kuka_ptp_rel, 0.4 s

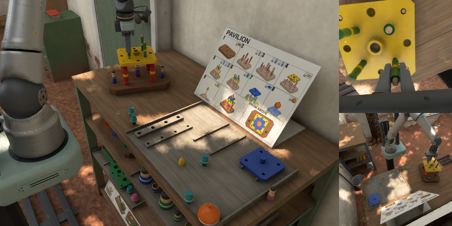R joints -52 30 -27 97 16 57 41, 487 280 1047, 0 0 -100, -36 -93 0, 13. Torso joints 572. Base. Camera -2 -743 1533, 46 67 -59, 83 -56 0

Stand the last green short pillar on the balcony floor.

PTP_REL {A1 0.06, A2 0.13, A3 0.08, A4 0.14, A5 0.07, A6 -0.27, A7 -0.06}
GRIP(9.5)
